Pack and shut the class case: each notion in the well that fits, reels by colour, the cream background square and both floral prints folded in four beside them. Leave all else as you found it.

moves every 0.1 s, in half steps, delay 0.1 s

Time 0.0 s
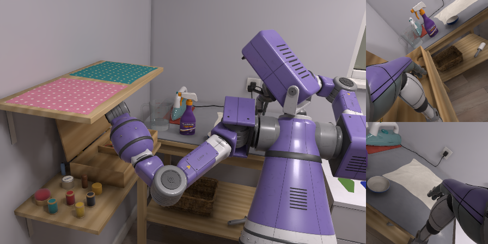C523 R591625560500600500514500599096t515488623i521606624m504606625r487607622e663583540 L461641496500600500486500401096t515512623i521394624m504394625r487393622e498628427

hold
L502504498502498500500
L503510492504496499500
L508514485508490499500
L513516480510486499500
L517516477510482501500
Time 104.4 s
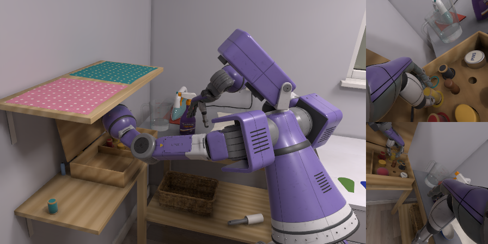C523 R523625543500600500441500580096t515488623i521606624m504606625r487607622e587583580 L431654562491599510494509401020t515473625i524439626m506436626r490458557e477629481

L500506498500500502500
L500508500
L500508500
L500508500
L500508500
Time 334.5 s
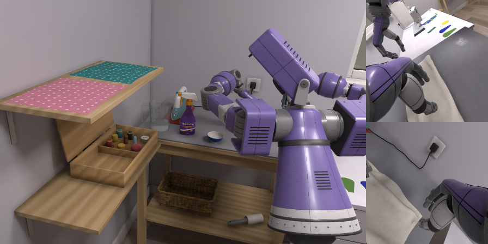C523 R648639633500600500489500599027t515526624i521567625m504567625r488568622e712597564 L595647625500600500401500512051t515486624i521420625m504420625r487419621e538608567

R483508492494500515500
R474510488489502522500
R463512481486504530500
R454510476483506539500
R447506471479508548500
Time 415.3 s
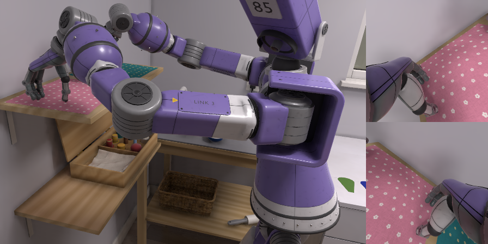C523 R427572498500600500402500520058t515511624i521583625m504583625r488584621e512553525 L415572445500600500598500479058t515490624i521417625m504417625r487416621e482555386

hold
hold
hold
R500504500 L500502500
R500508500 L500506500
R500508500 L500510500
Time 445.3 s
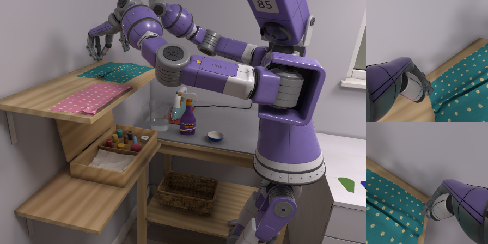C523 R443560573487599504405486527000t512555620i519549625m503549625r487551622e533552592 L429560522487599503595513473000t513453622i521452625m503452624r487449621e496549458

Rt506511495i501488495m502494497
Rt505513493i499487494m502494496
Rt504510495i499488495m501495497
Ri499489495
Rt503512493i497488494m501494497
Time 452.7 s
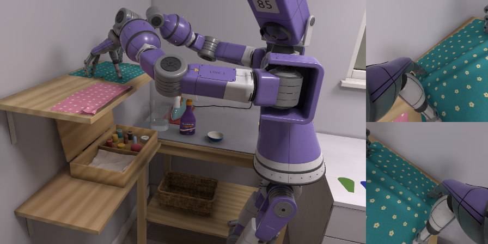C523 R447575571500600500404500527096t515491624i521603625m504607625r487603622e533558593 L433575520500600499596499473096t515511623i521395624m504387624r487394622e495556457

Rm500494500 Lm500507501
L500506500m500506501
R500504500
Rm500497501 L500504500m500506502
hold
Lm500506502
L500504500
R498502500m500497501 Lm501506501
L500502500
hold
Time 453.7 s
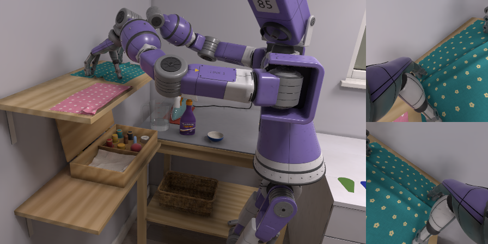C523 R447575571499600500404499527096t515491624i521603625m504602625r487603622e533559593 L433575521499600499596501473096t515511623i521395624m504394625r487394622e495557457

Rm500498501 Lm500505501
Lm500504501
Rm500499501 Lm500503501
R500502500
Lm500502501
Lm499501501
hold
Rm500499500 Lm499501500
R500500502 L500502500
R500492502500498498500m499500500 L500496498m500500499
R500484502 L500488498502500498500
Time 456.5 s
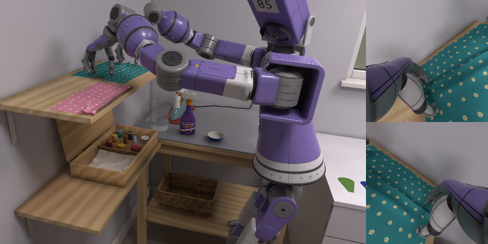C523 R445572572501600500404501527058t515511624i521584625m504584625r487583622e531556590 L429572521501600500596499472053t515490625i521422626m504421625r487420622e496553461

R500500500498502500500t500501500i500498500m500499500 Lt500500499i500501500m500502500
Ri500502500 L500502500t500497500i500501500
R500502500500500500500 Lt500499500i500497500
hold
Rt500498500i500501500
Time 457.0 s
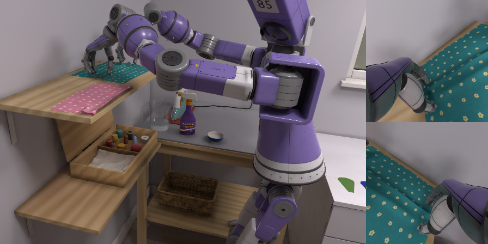C523 R445572572501600499404501528049t515516625i521579625m504580625r487581622e531556590 L429572521501600500596499472043t515483624i521425625m504424625r487423622e496553461

R500504500 L500504500
R500512500 L500512500
R500516500 L500516500
R500512500 L500512500
R500506500 L500506500
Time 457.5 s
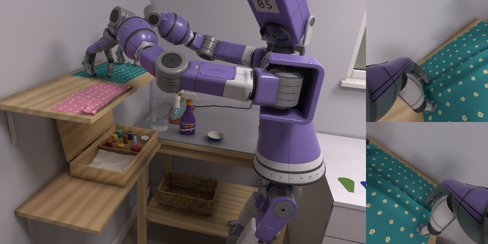C523 R445574572501600500404501528051t515514625i521580625m504580625r487581622e531557591 L429574521501600500596499472044t515483624i521423625m504424625r487423622e496555461

R500504500 L500504500
R500504500 L500506500
R498506500 L500508500500500500500m500499500
hold
R500506500
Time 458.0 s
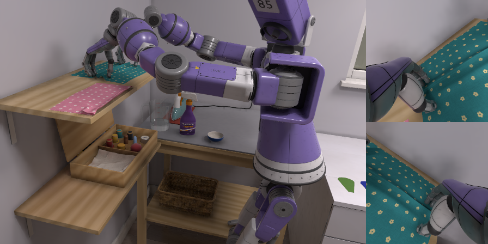C523 R445575572500600500404500528051t515514625i521580625m504580625r487581622e532558591 L429575521500600500596500472044t515483624i521423625m504424625r487423622e496555460

hold
Li500501501
hold
Rt500505500i500495500m500495500r500495500 Lt500495500i500505500m500504500r500505500
L500506500i500506500
Ri500495500r500495500 L500506500500500498500m500505500r500505500
Rt500505500i500495500m500496500r500495500 Lt500496500i500505500m500504500r500505500
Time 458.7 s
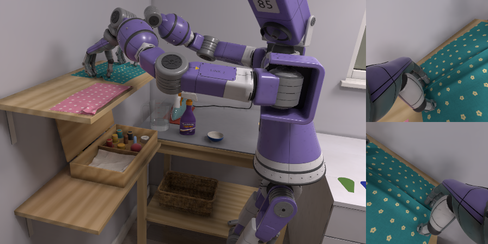C523 R445575572500600500404500528047t515516625i521577625m504577625r487577622e532558591 L429575521500600500596500472039t515480624i521425625m504426625r487426622e496555460

Ri500495500m500496500r500495500 Lt500496500i500506500m500504500r500505500
Rt500504500i500495500m500496500r500495500 Lt500496500i500506500m500505500r500505500
Rt500505500i500495500m500496500r500495500 Lt500496500i500506500m500504500r500505500
Rt500505500i500495500m500496501r500495500 Lt500496500i500506500m500504500r500505500
Rt500505500i500495500m500496501r500495500 Lt500496500i500506500m500505500r500505500
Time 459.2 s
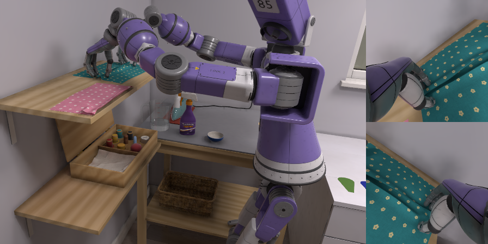C523 R445575572500600499404501528037t515520625i521572625m504572625r487570622e532558591 L429575521500600501596500472027t515474624i521432626m504433625r487433622e496556460

Rt500506500i500495500m500495500r500495500 Lt500495500i500506500r500506500
R498506500t500506500i500495500m500495500r500495500 Li500506500m500505500r500506500
Rt500506500i500495500m500495500r500495500 Lt500496500i500506500m500505500r500506500
Rt500506500i500495500m500495500r500495500 Lt500495500i500507500m500505500r500506500
Rt500507500i500495500m500495500r500495500 Lt500495500i500507500m500505500r500506500
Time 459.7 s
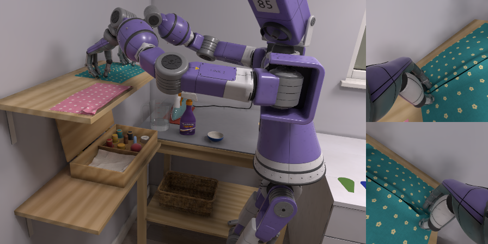C523 R445575572501600499404501528023t515526625i521565625m504565625r487562622e531558591 L429575521500600501596500472013t515468624i521440626m504440625r487442622e496555460

Rt501507499i500495500m500495500r500495500 Lt500495500i500507499m500505500r500506500
Rt501508499i500494500m500495500r500495500 Lt500495500i500507499m500505500r500506500
Rt501507499i500494500m500495500r500495500 Lt500495500i500507499m500505500r500506500
Rt500505500i500494500m500495500r500494500 L498506500t500494500m500505500
Rt500504500i500494500m500495500r500494500 Lt499498499i500504499m500506500
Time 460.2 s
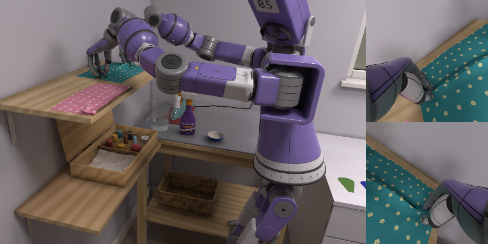C523 R445575572501600499404501528007t515535624i521557626m504557625r487555622e531558591 L429575521500600501596500472002t516464625i521448626m504447626r487451622e496555460

Rt500504500i500494499m500495500r500494500 Lt500494498i500503499m500502499
Rt500505500i500493499m500495500 Lt501479493i499511496m501505497
Rt500506499m500494499 Lt503466486i498518492m501508495
Rt500510497i499493497m500497498 Lt505458479i497523488m501511494
Rt502525490i498485494m501492496
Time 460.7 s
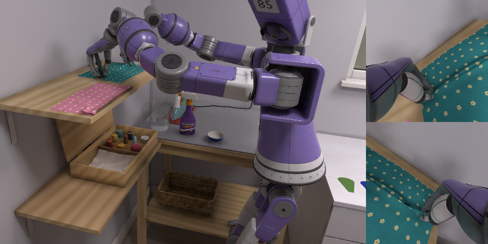C523 R445574572500600500404501528000t515537626i521552626m504551626r487547622e531558591 L429574521501600501596500472000t515463625i522450625m504449626r487454622e496555460

Rt504537482i497478490m501489494
Rt505540479i498476488m501487493 Li497524488
hold
hold
hold
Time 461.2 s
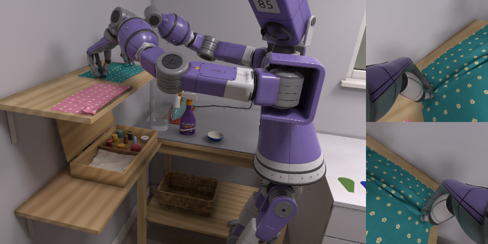C523 R445575572501600499404501528000t515537625i521550626m505550626r487547622e531558591 L429574521500600501596500472000t515461625i522449626m502451625r487454622e496555460

R496486503502500502500 L498488502498500502500
R495464505503500504500 L498468502499498504500
R493452505503500508500 L498454502501498508500i496525487m502509495
R490454503504500512500 L496456501503500510500
R488452502504500516500 L492452501504500516500
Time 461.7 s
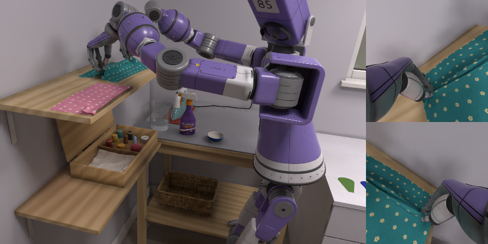C523 R444569573498600501404498528000t512538625i521549625m505551626r487547622e531555590 L429569522497600500596503473000t515458624i522449626m502451625r487454622e496552461

R490456503505500518500 L492456503505500518500
R494472503504500514500 L494474503504500512500
R498490502
R498502502500500500500
hold
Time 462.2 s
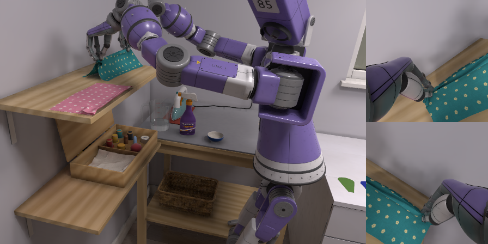C523 R442559573487599504405486527000t512537625i521549625m505551626r487547622e532552591 L427560523487599504595514473000t514458624i522449626m502451625r487454622e496550460

hold
hold
hold
hold
R496494499500500502500 L498496498500500502500t506471483
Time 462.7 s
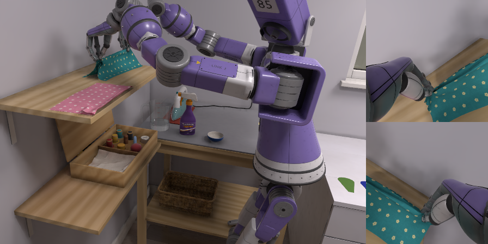C523 R442560573487599504405486527000t512537625i521549625m505551626r487547622e532552590 L427560523487599504595514473000t513451622i522451625m502453624r487454622e496550460

R493484497501498504500 L496486499501500504500t507472484
R489474496501496508500 L494472499501498508500
R485468496502496512500 L490464499502496512500t503500500i499502499m502499500r500496500
R482462499504498516500 L484460502504498516500t503501500i499501499
R476458502505498519500 L478456503505498519500t503496499i499505498m502501500
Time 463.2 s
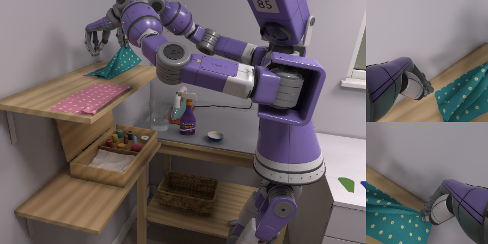C523 R439554573481598505405481525000t512537625i521549625m505551626r487547622e531550589 L425555522481598504595519475000t513451622i522451625m502452624r487453622e497548460

R468460505505498523500 L472458504505498523500t505478489i498517492m501507497
R465464507505500523500 L467464507505500523500t505473485i497521490m501508495
R463470510505500523500 L461470510505500523500t504482491i499516493m501505496
R461474510505500523500 L461474510505500523500t505484493i500515494m501505497
R465482509505500519500 L465482509505500519500t504479489i496516492m501507496
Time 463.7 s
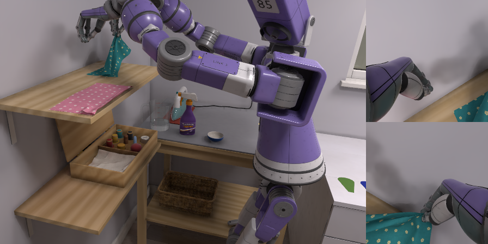C523 R431544574463592509410462523000t512538625i521549625m505551626r487547622e530548587 L417544524463592509589538477000t514450622i523450625m504451625r487450622e497545461

R473488508504500516500 L471488508504500516500t504478488m501508496
R479492505504500512500 L479494505503500510500t504480489i497514493m501508496
R484496504 L486498504501500506500t505478487i497515492m500510495
Lt505477486i497516492m500510495
R498500500500500502500 L498500500500500502500t505479488i497515493
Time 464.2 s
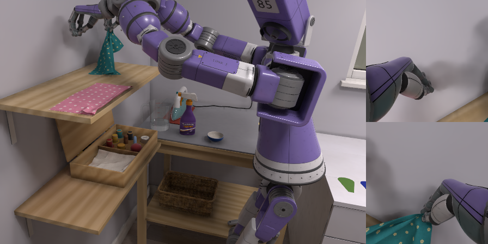C523 R423540576452587512416451521000t512538625i521549625m505551626r487547622e529549585 L410541526452587512584549478000t514448621i522452624m504449625r487450622e497545464

Lt505482490i498513493m502508496
Li498513493
Lt505483491i497513494
Lt505479488i497514493m502509495
hold
Lt504483491i496511494m501508496
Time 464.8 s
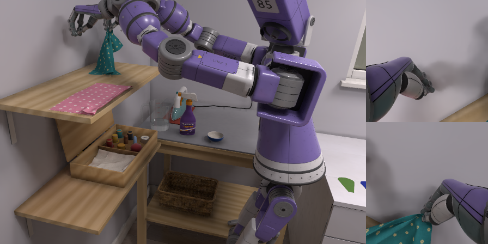C523 R423540576451586512416450521000t512538625i521549625m505551626r487547622e529549585 L409540526451587512584550478000t514447621i523454624m503450625r487450622e497545464

Lt505480489i497514493m501509496
Lt505479488m501510495
Lt505482490i497513494m501509496
Lt504484491i497512494m501508496
Lt504487493i498511495
Lt504489495i499510496m502507497
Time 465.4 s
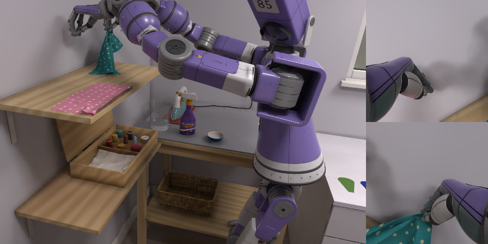C523 R423540576451586512416450521000t512538625i521549625m505551626r487547622e529549585 L409540526451587512584550478000t513447620i521453624m503449625r487450622e497545464

Lt504486493i497511495m502507496
Lt501501501i496501500m501502499
L502500500t502503501i499501499m501502499r500499500
L510502499499500496500t503512503i501492502m500495500r500491501
L519504495499500490500t502526504i501479502m500485501r500483501
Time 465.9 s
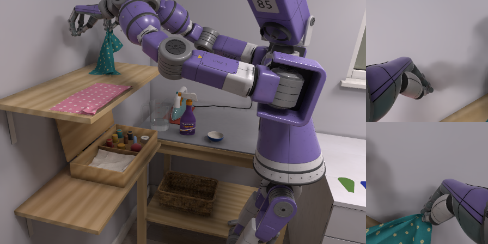C523 R423540576451586512416450521000t512538625i521549625m505551626r487547622e529549585 L410540526451587512584550478000t513448621i521452625m504449625r487449622e497546464

L532506495498498484500t502531504i501474501m499474501r500474500e499490490
Re503494504 L542510496495498481500t502538504i501471500m500477501r501480499e501488490
L551514492495498477500t501522501i499482499m501486500
L557514492494498475500i499492499m501494499r500495499
L557520492494500473500
